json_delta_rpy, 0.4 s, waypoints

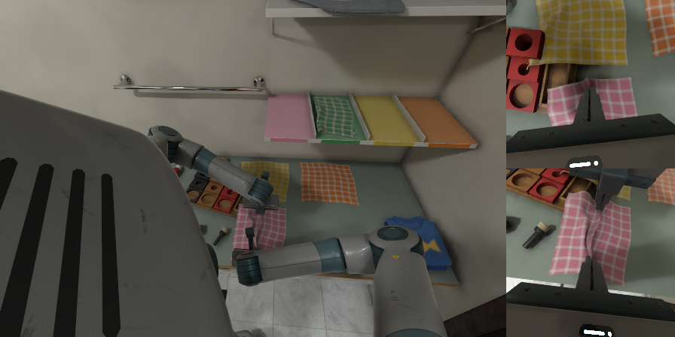R 424 152 18, 50 29 -82, 50 -86 0, 3. L 583 235 17, 32 19 -93, 50 -86 -1, 2. Base. Camera 110 -83 834, 57 43 -71, 58 -82 -3

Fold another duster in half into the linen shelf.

{"right": {"position": {"x": -0.1, "y": -0.8, "z": 5.6}, "rotation": {"roll": -0.2, "pitch": 0.1, "yaw": 0.2}}, "left": {"position": {"x": 0.4, "y": -1.3, "z": 5.4}, "rotation": {"roll": -0.5, "pitch": -0.1, "yaw": -0.2}, "grip": 0.01}, "base": {"forward": 0.3, "left": 0.2, "turn_left": 0.0}}
